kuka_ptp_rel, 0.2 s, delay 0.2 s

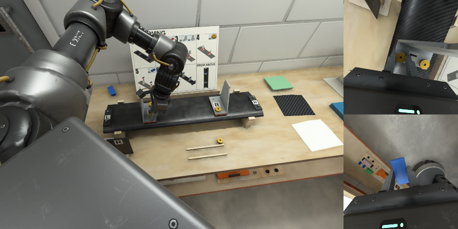R joints 78 57 -96 80 -73 -4 7, 510 -492 65, 0 0 -100, -96 -28 0, 31. L joints 100 39 -127 109 -76 6 115, 415 373 115, -26 22 -94, 65 76 0, 27. Torso joints 810. Base. Head 36 52. Camera 110 43 679, 50 37 -79, 59 -81 0

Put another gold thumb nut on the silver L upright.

R: PTP_REL {A1 -0.04, A2 0.01, A3 -0.01, A4 -0.10, A5 0.07, A6 0.04, A7 -0.11}
R: GRIP(0.9)
L: PTP_REL {A1 0.11, A2 -0.60, A3 -0.22, A4 1.28, A5 -0.42, A6 -1.77, A7 -3.06}
L: GRIP(41.7)
